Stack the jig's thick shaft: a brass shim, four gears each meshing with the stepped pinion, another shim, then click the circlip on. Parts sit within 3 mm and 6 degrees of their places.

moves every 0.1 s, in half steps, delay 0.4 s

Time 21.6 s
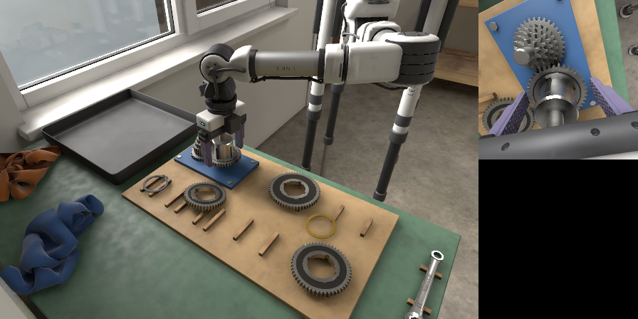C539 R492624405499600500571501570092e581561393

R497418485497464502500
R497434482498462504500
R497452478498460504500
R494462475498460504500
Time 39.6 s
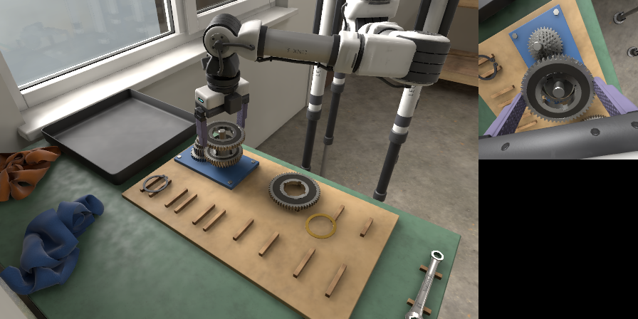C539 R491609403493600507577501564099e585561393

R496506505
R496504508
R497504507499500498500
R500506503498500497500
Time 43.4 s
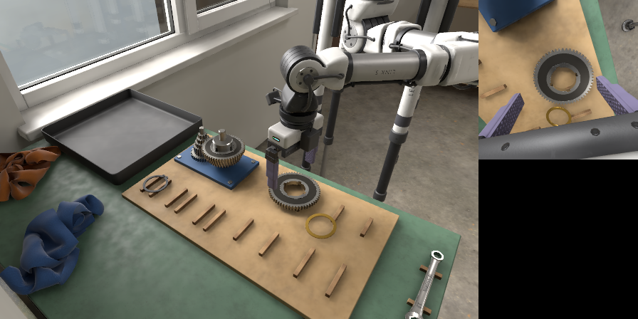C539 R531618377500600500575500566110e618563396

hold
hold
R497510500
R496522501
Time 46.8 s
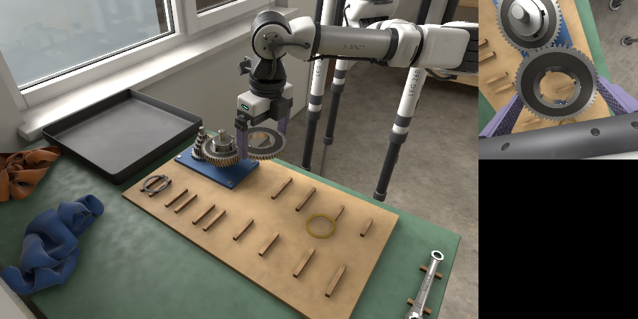C539 R512603389496600505574500568109e603556395

R483542514
R495528506501500502500
hold
R502498499
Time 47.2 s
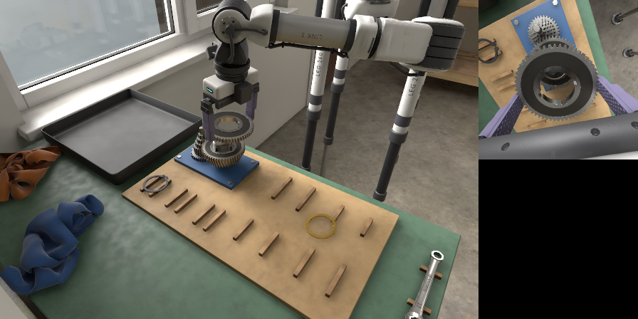C539 R496602400493600507573500568109e589555394

R502496499
hold
R500498500
R502504499
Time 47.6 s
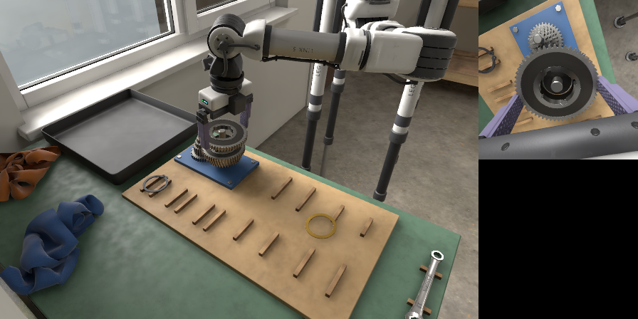C539 R493608402492599508573500568109e587559393

R502508499
R503510500
R501510502
R498506504
R495502506
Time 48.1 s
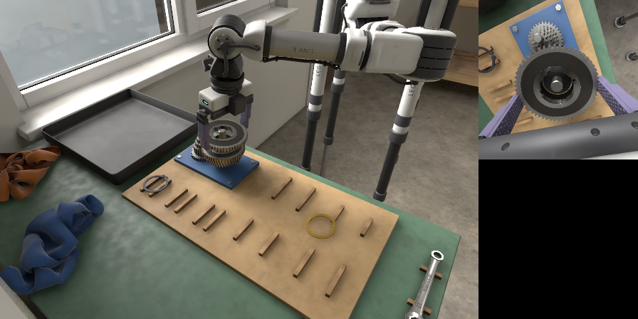C539 R493609402492599508573500568109e588559393

R495500506500500500500
R498502504498500497500
R500504500494500495500
R502504499490500493500
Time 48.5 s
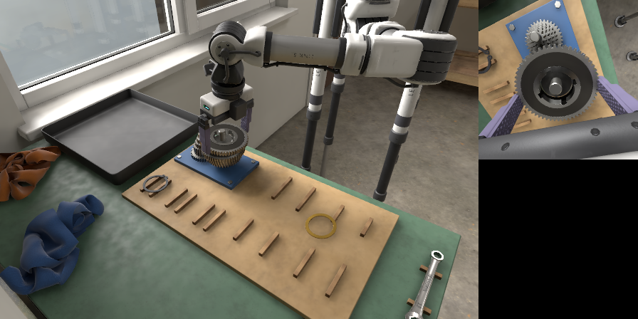C539 R493611402492599508573500568109e588560393

R502506499490500493500
R502506499493500493500
R500506497497500495500
R500508497
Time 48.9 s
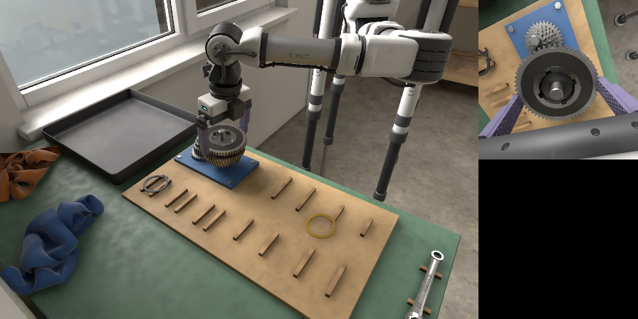C539 R493613403494600506573500568109e586560393

R500512497500500500514
hold
hold
hold
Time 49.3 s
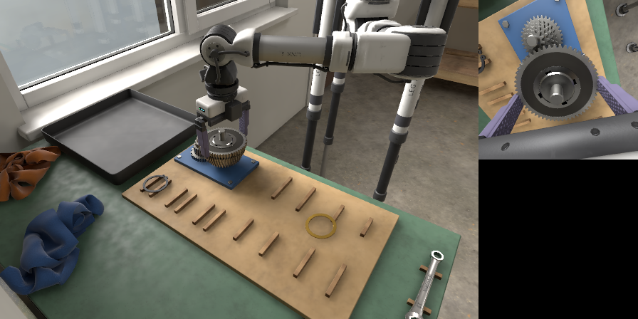C539 R493615403499600501573500568109e583558394

hold
hold
R500500500
hold
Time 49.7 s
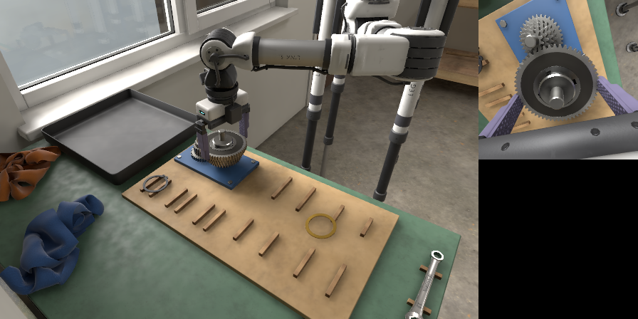C539 R493616403499600501573500568109e583559394

hold
R502478499499496498500
R505456497499492498465
R517444486500484497500
R530452474502474496500
R543466457502466496500
R552482449501464494500e542494500
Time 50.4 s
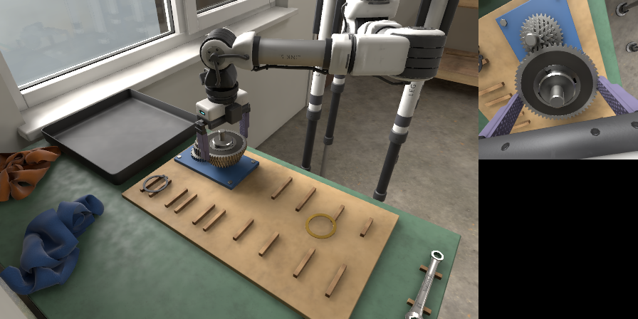C539 R493615402500600501573500569110e583558394

R561496440501462494500
R563508436501460494500
R566518431500460493500
R568522427500462493500
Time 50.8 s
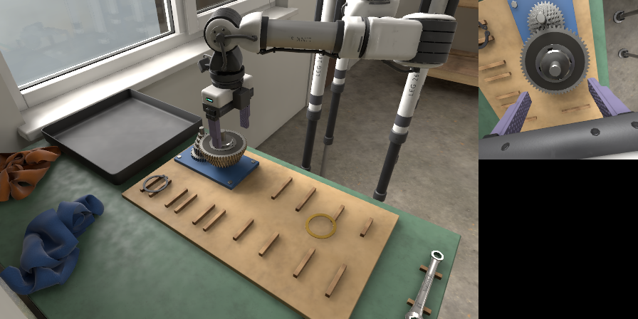C539 R498605397502600501560498580079e587553395

R570528426500462493500
R571532428500462493500
R571536430498462494500
R570538436498462494500
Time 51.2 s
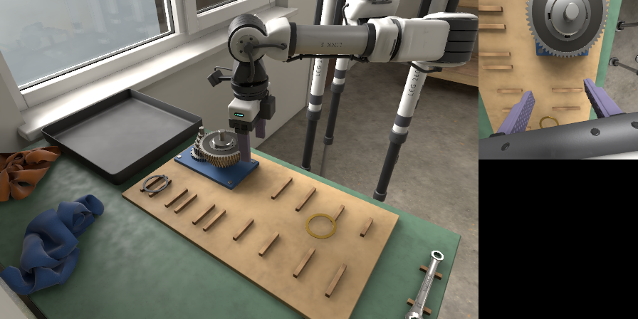C539 R511606385505600503537496593075e597553395

R565540439497462492500
R560542443497462492500
R553544447497462492500
R545546456498466494500
